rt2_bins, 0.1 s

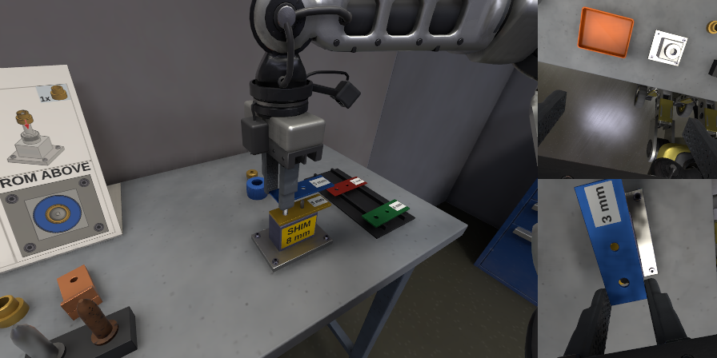R 352 -189 117, 0 0 -100, -100 0 0, 33. L 299 373 348, 0 0 -100, 0 -100 0, 110. Base. Head -29 33. Camera 118 -43 318, 73 -41 -54, -49 -87 0

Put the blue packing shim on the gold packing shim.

0 128 128 127 128 128 128 255 128 128 128 128 128 128 0 128 128 128 128 128
